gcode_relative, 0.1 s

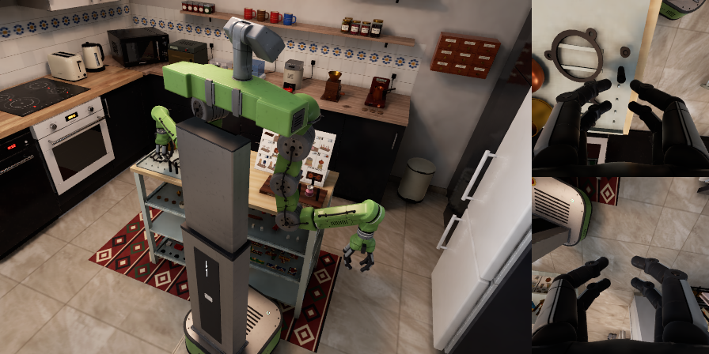R 151 -498 92, -9 -4 -100, 43 -90 0, 31, tips 18 -24 147, 18 23 146, -18 24 147, -18 -24 146. L 179 654 108, 0 0 -100, -93 -36 0, 25, tips 18 21 147, 18 -21 147, -18 -21 147, -18 21 147. Base. Camera -802 -678 1109, 68 46 -58, 59 -81 6

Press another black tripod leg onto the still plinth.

T1 G91 G1 X0.0 Y0.0 Z0.0 A0.0 B0.0 C0.0 S30.8
T2 G91 G1 X-0.4 Y0.3 Z-7.3
